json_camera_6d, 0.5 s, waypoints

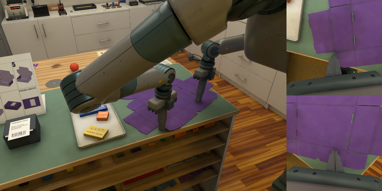R 281 20 1130, -11 90 42, 69 -23 68, 0. L 81 140 966, 2 84 54, 70 -40 59, 0. Base. Camera 662, -3 -84 -55
{"right": {"position": [0.281, 0.020, 1.130], "rotation": [-0.711, -0.369, 0.598, 0.694, -0.233, 0.681], "gripper": 0.000}, "left": {"position": [0.081, 0.140, 0.966], "rotation": [-0.713, -0.366, 0.599, 0.701, -0.396, 0.593], "gripper": 0.000}, "base": [0.000, 0.000, 0.000]}

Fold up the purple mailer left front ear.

{"right": {"position": [0.281, 0.023, 1.131], "rotation": [-0.711, -0.369, 0.598, 0.693, -0.229, 0.683], "gripper": 0.005}, "left": {"position": [0.083, 0.132, 0.964], "rotation": [-0.710, -0.366, 0.602, 0.686, -0.554, 0.472], "gripper": 0.005}, "base": [0.000, 0.000, 0.000]}
